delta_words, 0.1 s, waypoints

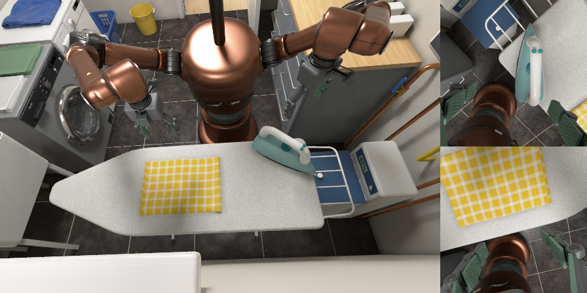R -256 638 384, 0 100 1, -100 0 -3, 96. L 231 585 439, 0 100 0, -82 0 -58, 121. Camera 1730, -7 89 45, 100 7 0

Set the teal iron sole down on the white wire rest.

R left 27 down 16 near 46 tipaway 0 close 26 L left 4 down 11 near 10 ccw 34 close 9
